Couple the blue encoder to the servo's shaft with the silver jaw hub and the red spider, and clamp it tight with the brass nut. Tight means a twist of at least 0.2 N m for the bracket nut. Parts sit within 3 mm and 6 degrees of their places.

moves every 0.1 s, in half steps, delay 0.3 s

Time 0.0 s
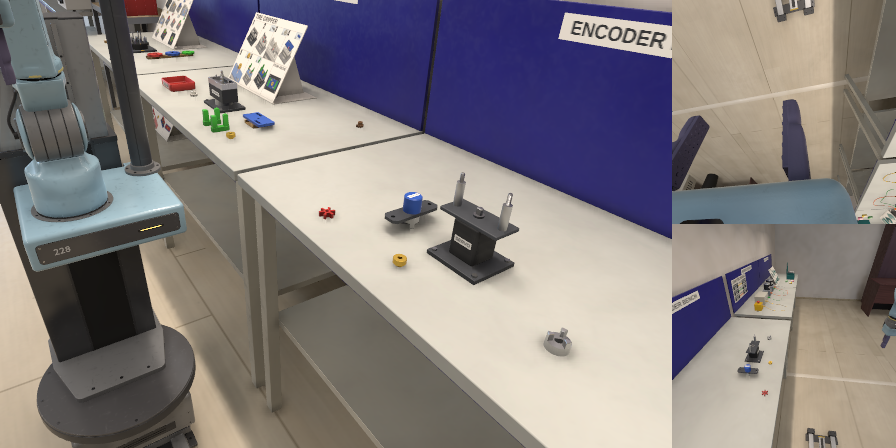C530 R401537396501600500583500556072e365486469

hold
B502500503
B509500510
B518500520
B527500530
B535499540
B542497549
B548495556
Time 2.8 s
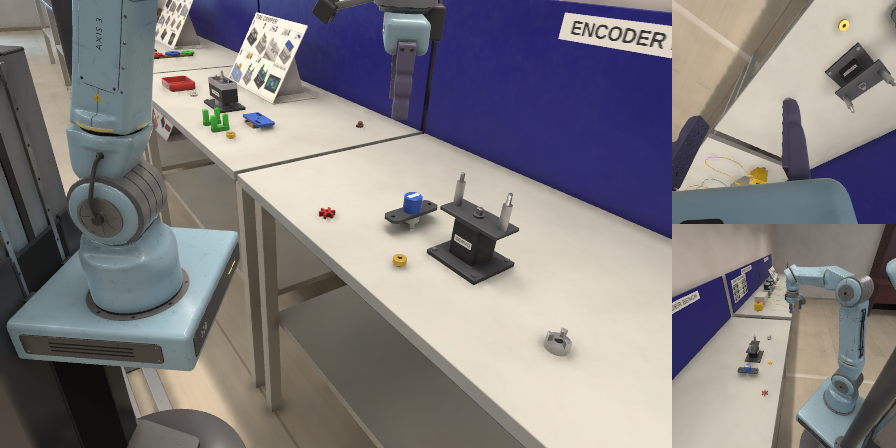C530 R519537394500600500505500600072e439486410

hold
hold
R514516498500504500475
R533534495500510500500
R556554492500518500500
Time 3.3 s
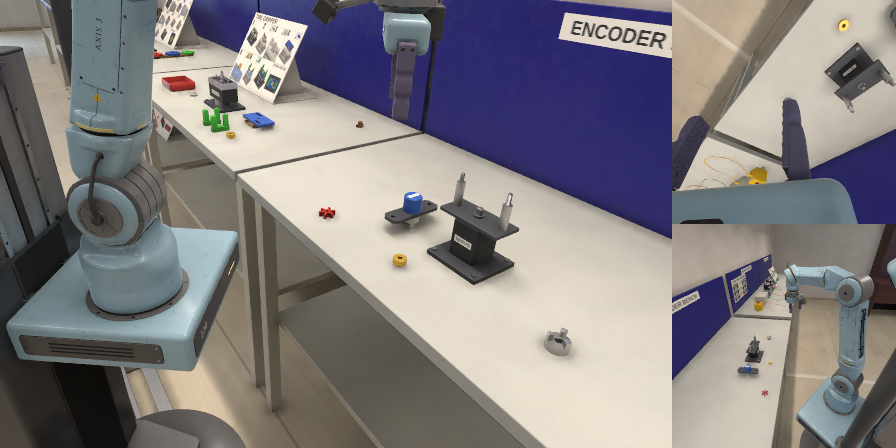C530 R519537394500600500505500600072e439486410

R569566488500524500500
R577574487500530500500
R579578488500536500500
R579578488500540500500
R581578488500542500500
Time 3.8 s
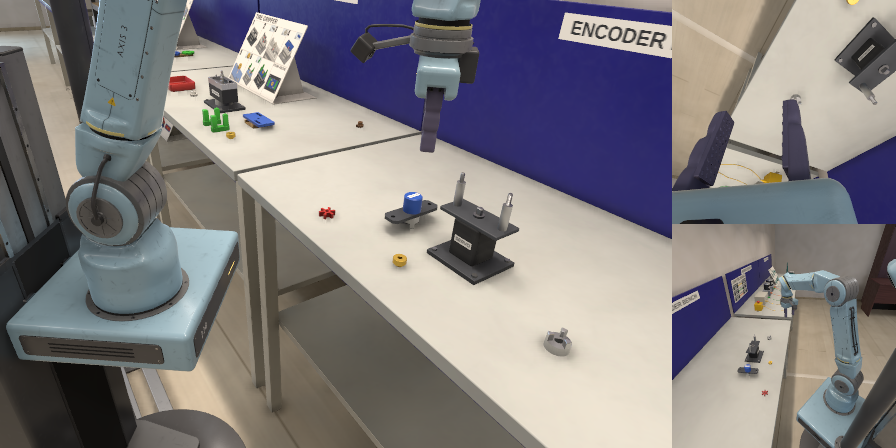C530 R532550392500600500520500598047e451489409

R578576490498542498500
R576576489498542498500
R577576487500544498500
R577574485500542500500
R577576485500542500500
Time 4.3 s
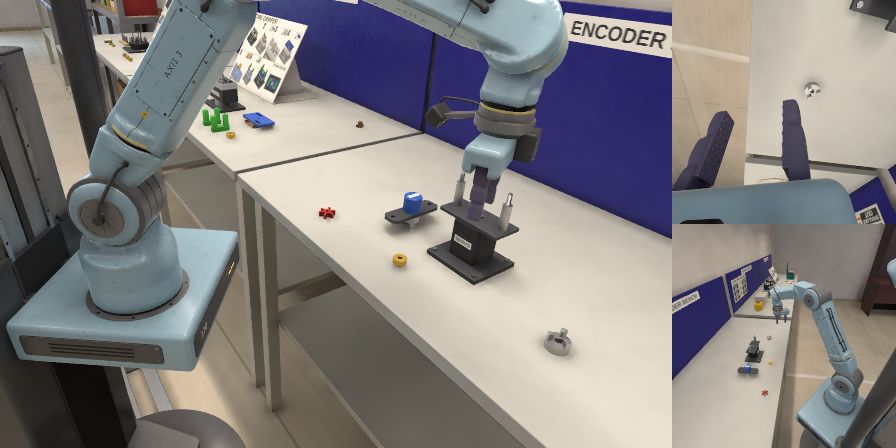C530 R554571389500600500556500583047e475501408

R579578488500540498500
R579576488500536498500
R579578488500534500500
R571574488500528500500
R554564490500520498500
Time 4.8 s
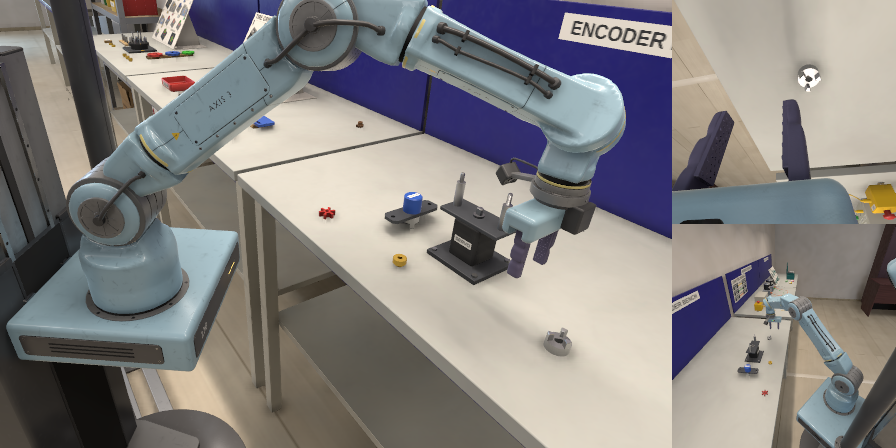C530 R575592385500600500583500556047e497521407

R535550493500512498500
R519536497
R506518499
hold
hold
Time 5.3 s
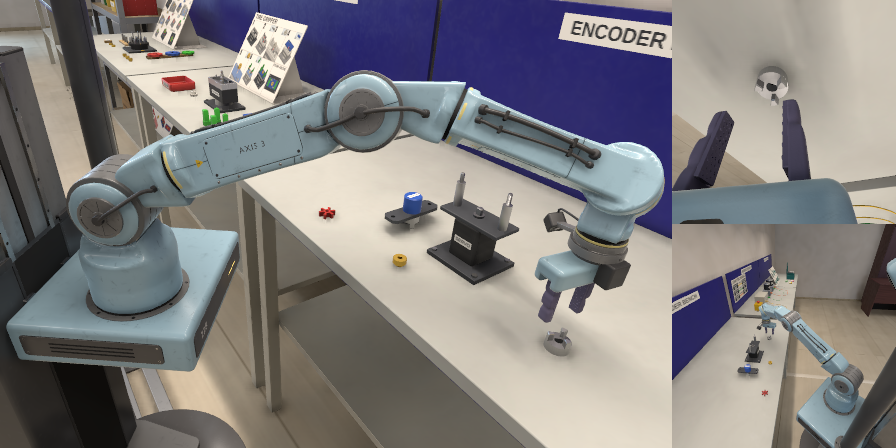C530 R590609383499600500592501539047e512545403

hold
R505516497
R507534495
R507546495500502500500
R502544498
R500534498
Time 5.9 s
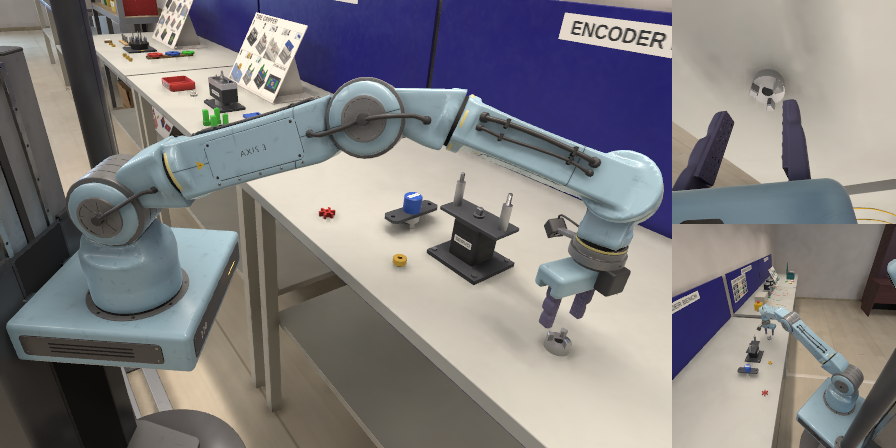C530 R590611383500600500592500539047e513548403

R496524497
hold
hold
hold
R500500500
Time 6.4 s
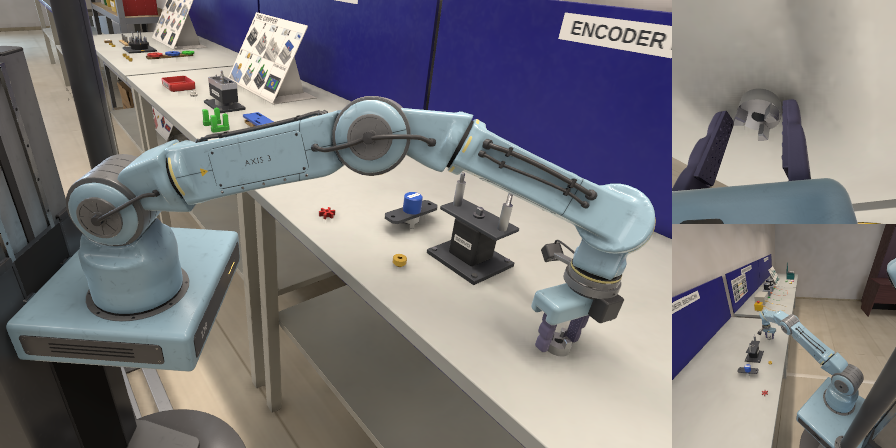C530 R591622382500600500592500538047e514552402

R500500500500500500460
R500500500500500500460
R500500500500500500460
R500500500500500500464
hold
hold
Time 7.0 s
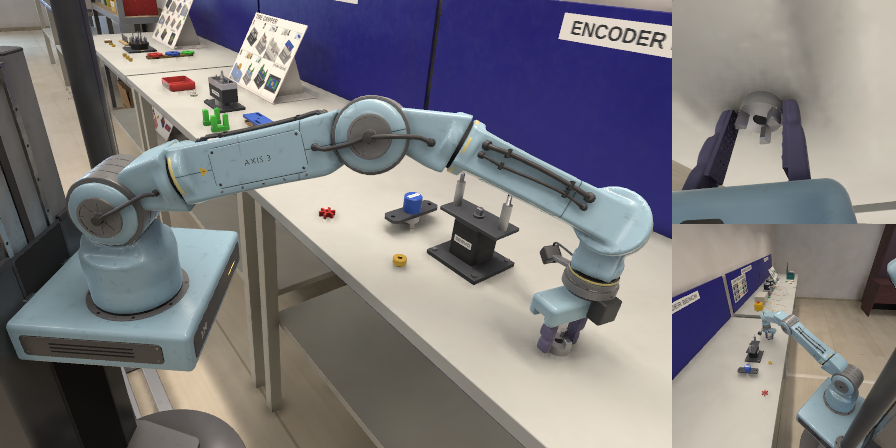C530 R591622382500600500592500538036e514552402

R500498500500498500500
R500480500500496500500
R500454500500490500500
R500428500500474500500
R500410500500460500500
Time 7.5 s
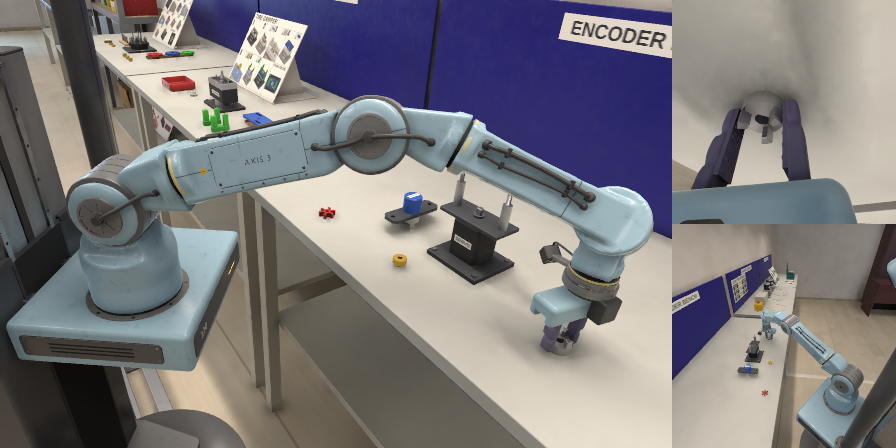C530 R591621382500600500592500539035e514552402

R500404502500448500500
R499404508500442500500
R491416521500438500500
R482426538500436500500
R473446557500434500500
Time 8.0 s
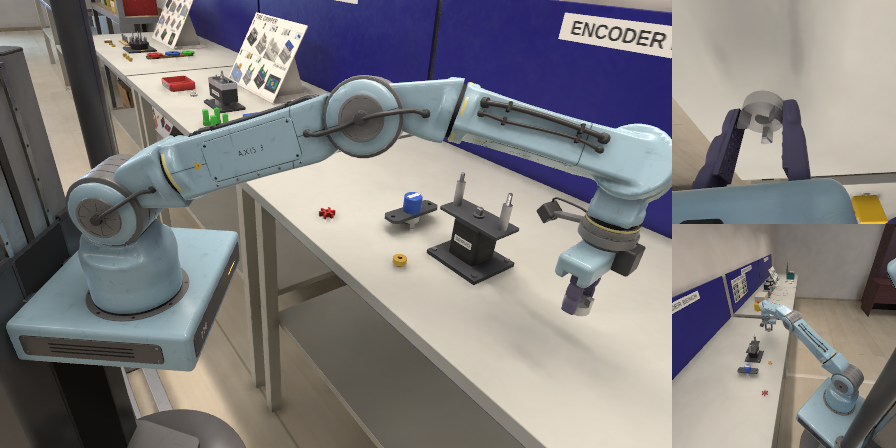C530 R591600382500600500573500568035e512546401

R467464568500432502500
R465476573500432502500
R465480573500432500500
R464480575500430500500
R465480573500432500500
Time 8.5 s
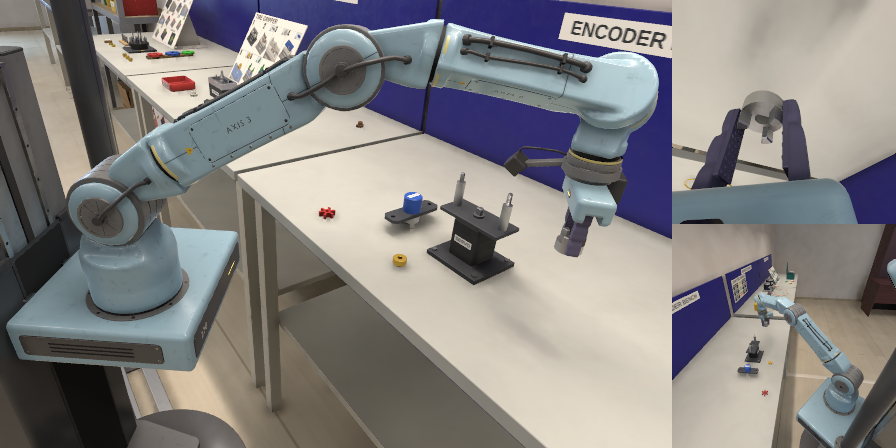C530 R584584396500600500520500598035e505532406

R464480575500432500500
R465480573500434500500
R464480577500434500500
R462484579502436500500
R461500581502438500500
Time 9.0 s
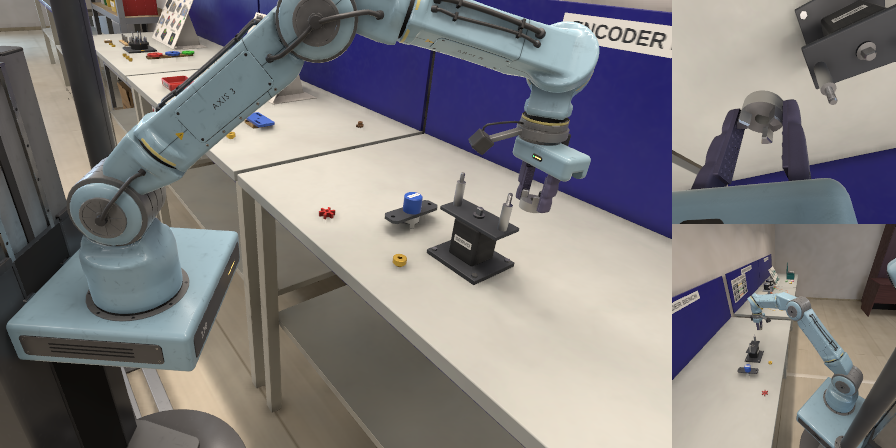C530 R574579416500600500456500590035e495518413

R464522575500444500500
R476548551500454500500
R486562524500464500500
R497556506500478500500
R500538502500488500500
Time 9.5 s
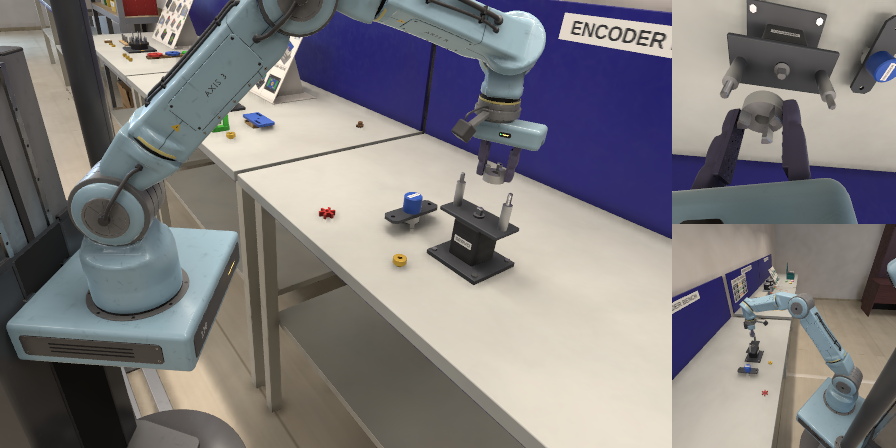C530 R564580437500600500414500552035e487511419

R498520500
hold
hold
hold
hold
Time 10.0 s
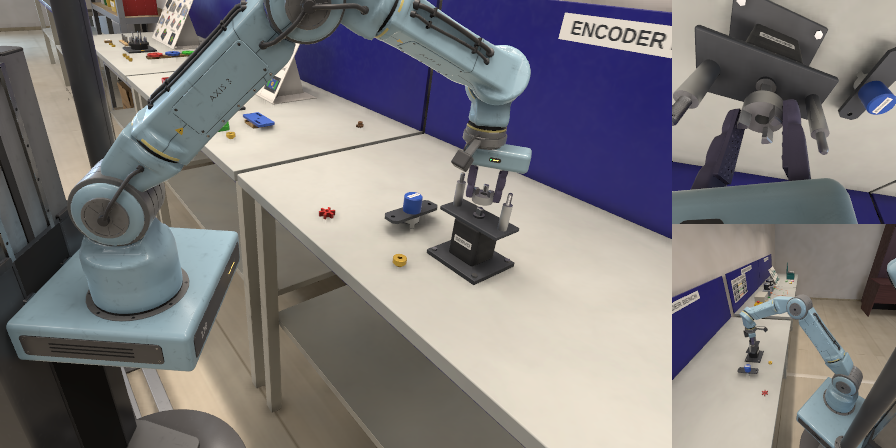C530 R563591438500600500407500538035e489513419

R500504498
R499508496
R497510495
R497510495
R498512498
R500512500
R500510500
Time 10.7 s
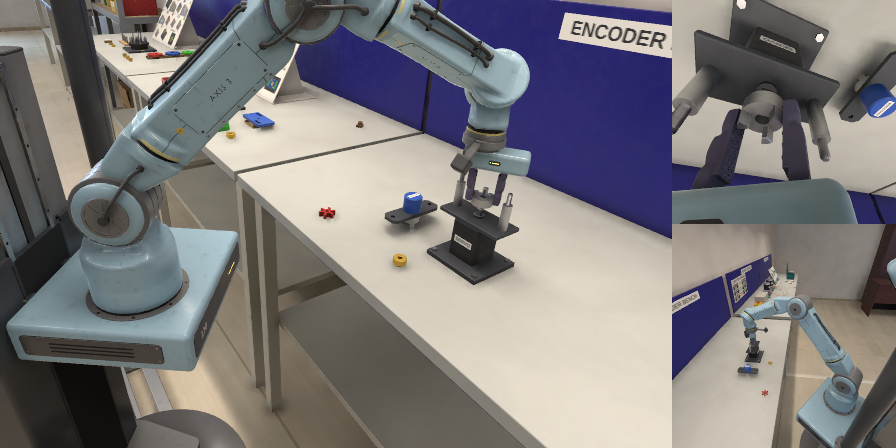C530 R563592438500600500407500538035e489513418

R500510500
R500512500
R500512500
R500510500
hold
